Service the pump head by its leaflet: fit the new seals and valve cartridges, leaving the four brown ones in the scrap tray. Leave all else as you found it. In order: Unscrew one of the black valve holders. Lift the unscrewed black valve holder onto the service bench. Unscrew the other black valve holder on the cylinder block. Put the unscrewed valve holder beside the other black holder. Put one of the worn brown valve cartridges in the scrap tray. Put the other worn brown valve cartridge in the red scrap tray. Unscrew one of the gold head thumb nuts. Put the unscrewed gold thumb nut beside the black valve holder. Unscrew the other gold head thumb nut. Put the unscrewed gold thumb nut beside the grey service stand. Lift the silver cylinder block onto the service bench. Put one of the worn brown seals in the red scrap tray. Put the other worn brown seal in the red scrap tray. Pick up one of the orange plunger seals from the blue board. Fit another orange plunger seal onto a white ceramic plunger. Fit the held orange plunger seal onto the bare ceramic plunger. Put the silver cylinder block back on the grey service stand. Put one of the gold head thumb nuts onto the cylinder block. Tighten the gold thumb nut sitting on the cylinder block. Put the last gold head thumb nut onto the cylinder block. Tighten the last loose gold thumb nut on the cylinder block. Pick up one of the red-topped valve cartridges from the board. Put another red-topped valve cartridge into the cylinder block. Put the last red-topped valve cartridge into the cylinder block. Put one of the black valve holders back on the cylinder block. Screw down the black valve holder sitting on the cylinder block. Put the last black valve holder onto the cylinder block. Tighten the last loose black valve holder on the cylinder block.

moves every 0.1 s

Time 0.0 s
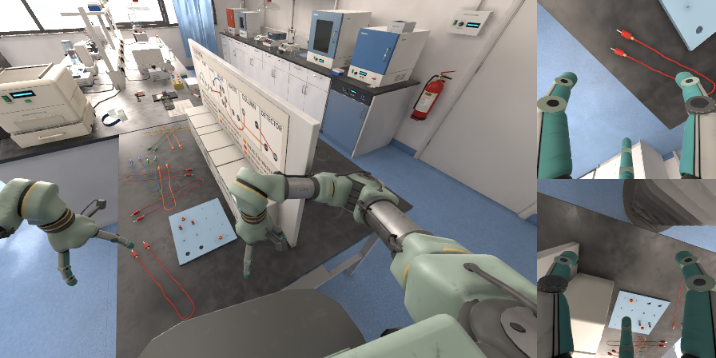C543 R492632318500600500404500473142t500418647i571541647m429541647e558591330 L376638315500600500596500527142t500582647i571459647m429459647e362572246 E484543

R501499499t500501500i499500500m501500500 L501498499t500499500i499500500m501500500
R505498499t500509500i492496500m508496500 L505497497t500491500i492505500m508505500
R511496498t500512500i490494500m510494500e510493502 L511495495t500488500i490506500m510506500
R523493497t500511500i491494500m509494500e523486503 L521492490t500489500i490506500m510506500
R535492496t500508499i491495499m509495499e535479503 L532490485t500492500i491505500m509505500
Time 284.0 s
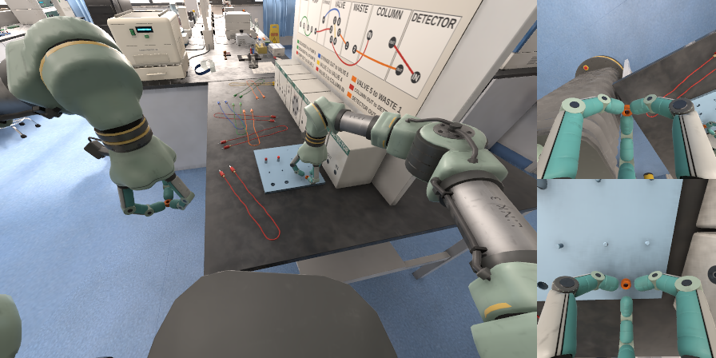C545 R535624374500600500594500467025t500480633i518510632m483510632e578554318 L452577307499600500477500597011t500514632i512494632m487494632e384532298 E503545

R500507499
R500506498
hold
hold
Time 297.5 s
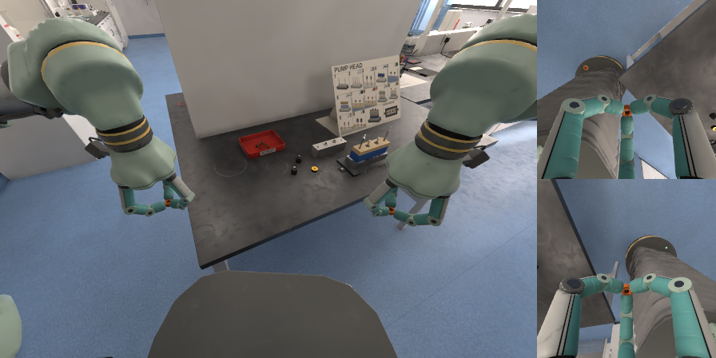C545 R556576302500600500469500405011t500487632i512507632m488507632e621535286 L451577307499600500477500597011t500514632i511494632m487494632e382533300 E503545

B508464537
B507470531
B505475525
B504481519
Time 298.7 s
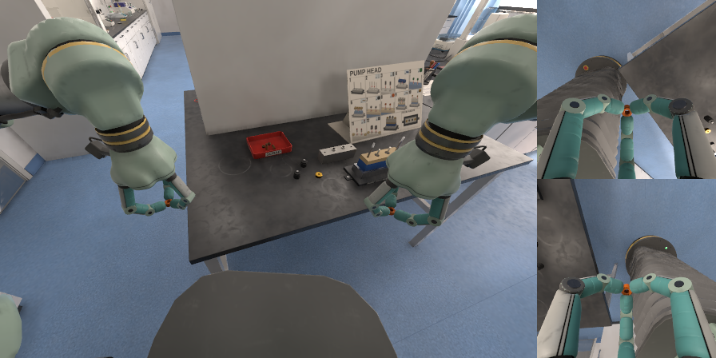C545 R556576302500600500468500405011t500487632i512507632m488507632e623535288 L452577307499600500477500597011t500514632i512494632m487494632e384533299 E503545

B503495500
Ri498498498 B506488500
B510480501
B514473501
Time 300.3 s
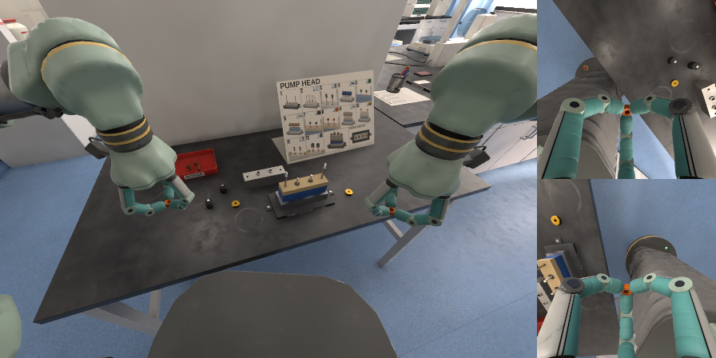C545 R556576302500600500469500405011t500487632i512507632m488507632e622535288 L451577307499600500477500597011t500514632i512494632m488493633e383532299 E503545

Lm501502498 B529443501
B527447501
B524452501
B522457502
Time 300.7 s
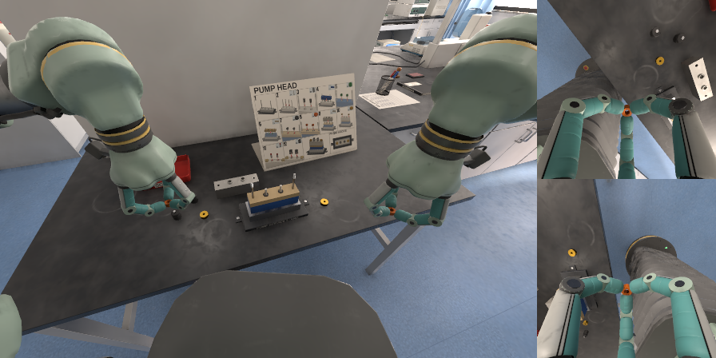C545 R556577302500600500468500405011t500487632i512507632m488507632e619535287 L451577307499600500477500597011t500514632i512494632m488494632e380532297 E503545

B519463501
B515471501
B511478500
B507486500
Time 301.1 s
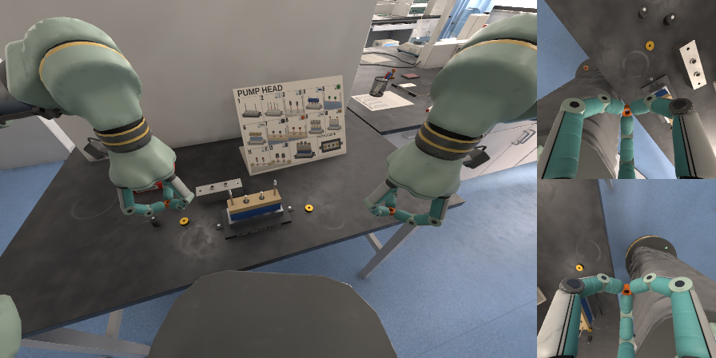C545 R556576302500600500469500405011t500487632i512507632m488507632e621535287 L451577307499600500477500597011t500514632i512494632m488494632e381533298 E503545

B504493500
hold
hold
hold
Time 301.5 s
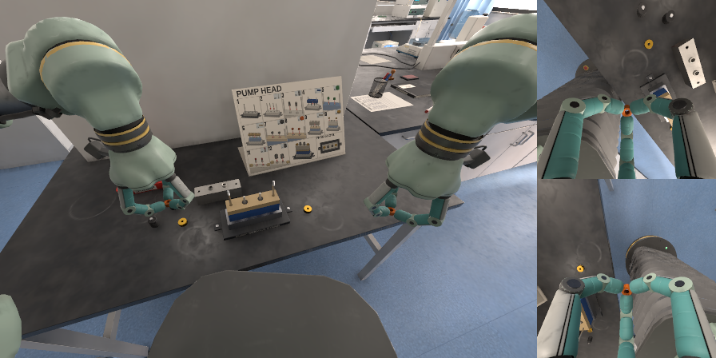C545 R556576302500600500469500405011t500487632i512507632m488507632e623535288 L452577307499600500477500597011t500514632i512494632m488494632e384533299 E503545

hold
hold
R500493500
R496489501500501500500
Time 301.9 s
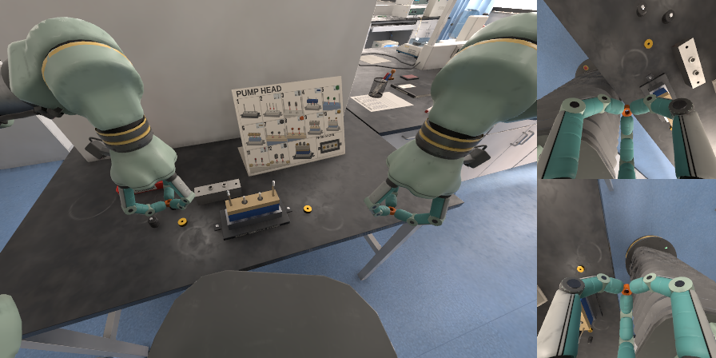C545 R556576302500600500468500405011t500487632i512507632m488507632e622535288 L452577307499600500477500597011t500514632i512494632m488494632e383533299 E503545

R485491506500503500500
R473499512500505500500
R458508520500507500500
R448513526500509500500
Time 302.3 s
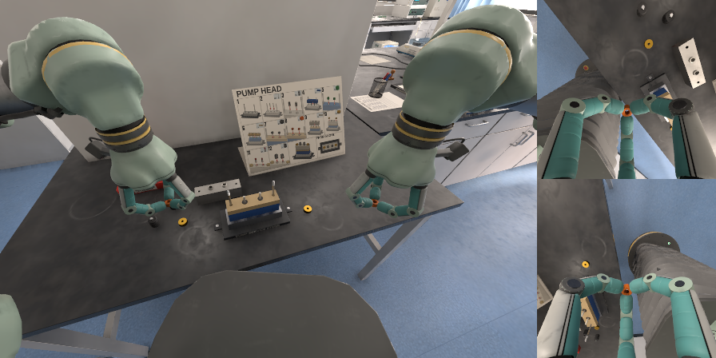C545 R548576307500600500463500407011t500487632i512507632m488507632e616534295 L452577307499600500477500597011t500514632i512494632m488494632e384533299 E503545

R441515530500510500500i499500500m502498498
R437515532501511500500
R436515533501512500500
R435516533501512500500
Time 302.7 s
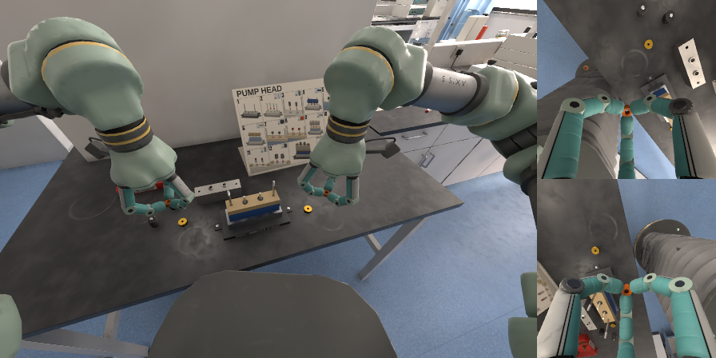C545 R528581317501600499452500412011t500487632i512507632m488506631e598536308 L452578307499600500477500597011t500514632i512494632m488494632e384532299 E503545

R435517533501512501500
R434518533501512501500
R434518533501512501500
R436518531501512500500 Lm501500500
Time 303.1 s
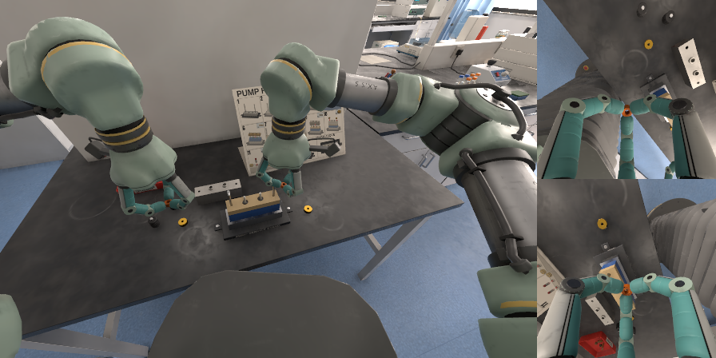C545 R506587329501600499440500420011t500487632i512507632m488506631e577539317 L452577307499600500477500597011t500514632i512494632m488494632e384532299 E503545

R449524526501511500500
R465530519501510501500
R482532511501507501500
R493528504501505501500
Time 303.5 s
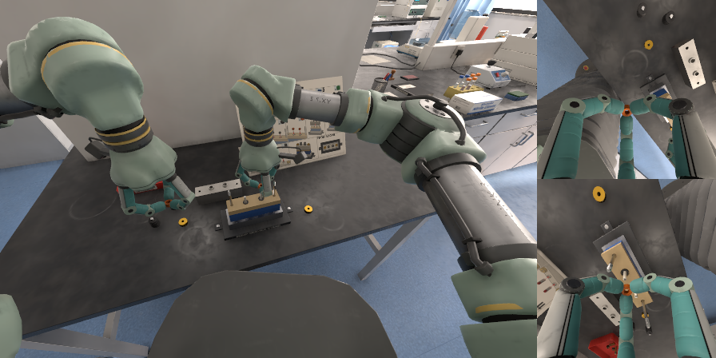C545 R495596335501600500432500426011t500487632i512507632m488506631e564545320 L452578307499600500477500597011t500514632i512494632m488493632e384532299 E503545

R499518500m502499500
hold
hold
hold
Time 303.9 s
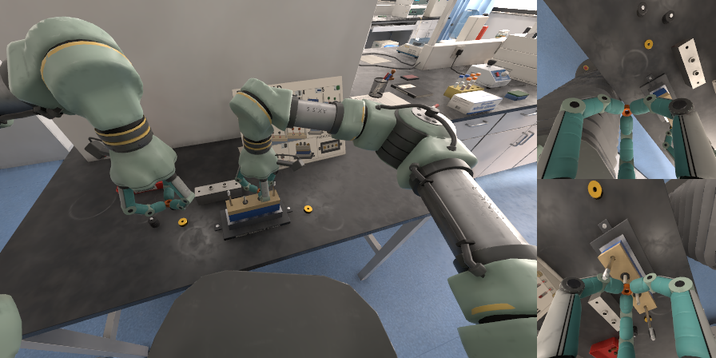C545 R494600335501600500431500427011t500487632i512507632m488507632e563548321 L452577307499600500477500597011t500514632i512494632m488493632e384532299 E503545

R501499499
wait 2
R501499501
R502500502
hold
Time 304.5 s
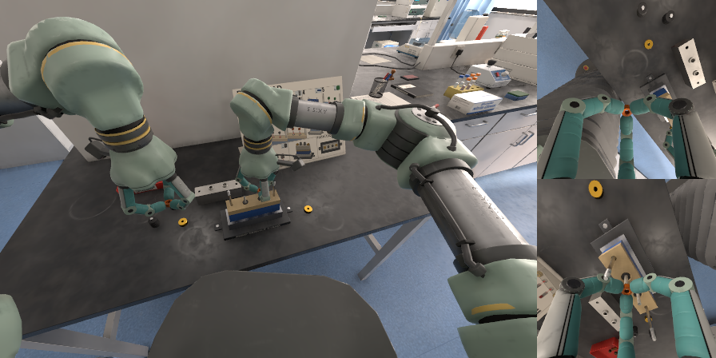C545 R494600335500600500431500427011t500487632i512507632m488507632e563549321 L452577307499600500477500597011t500514632i512494632m488493632e384532299 E503545

R502501501
hold
hold
hold
R501499498
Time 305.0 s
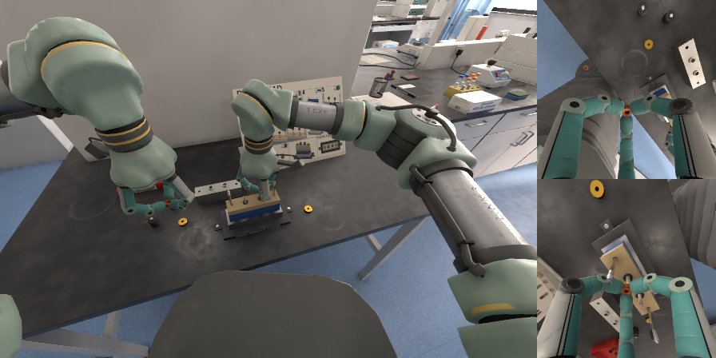C545 R495601336500600500431500427011t500487632i512507632m488507632e563549321 L452578307499600500477500597011t500514632i512494632m488493632e384532299 E503545

R501499497 Li498501499m501502499
hold
hold
hold
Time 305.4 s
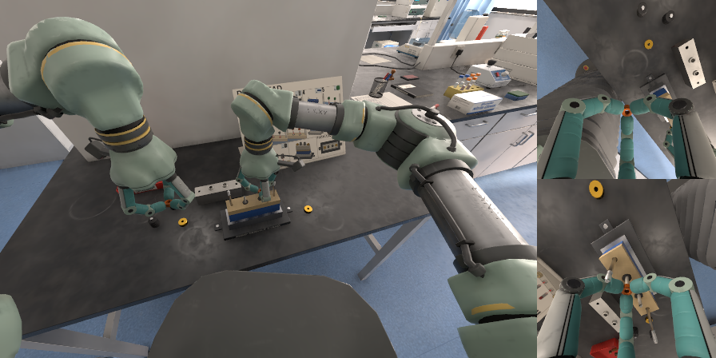C545 R495601336500600500431500427011t500487632i512507632m488507632e563549321 L452577307499600500477500597011t500514632i511494632m487494632e384532299 E503545

R500499498
R499500498
R499501498
R500502499
R501504499
